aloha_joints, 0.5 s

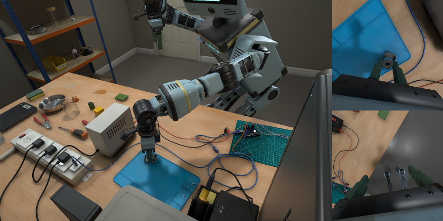R joints 149 0 -73 64 -74 115 -109, 498 25 301, 0 0 -100, 0 -100 0, 110. L joints -41 141 52 39 121 -78 -14, 670 495 42, 7 -1 -100, -14 -99 0, 29. Torso joints 291. Camera 677 1013 649, -14 -77 -62, -96 25 -10
[-0.713, 2.466, 0.908, 0.684, 2.106, -1.357, -0.243, 0.27, 2.592, 0.007, -1.266, 1.124, -1.291, 2.011, -1.897, 1.00, 0.291]

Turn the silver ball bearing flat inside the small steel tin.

[-0.737, 2.476, 0.939, 0.643, 2.107, -1.376, -0.478, 0.24, 2.592, 0.007, -1.266, 1.125, -1.291, 2.011, -1.896, 1.00, 0.291]
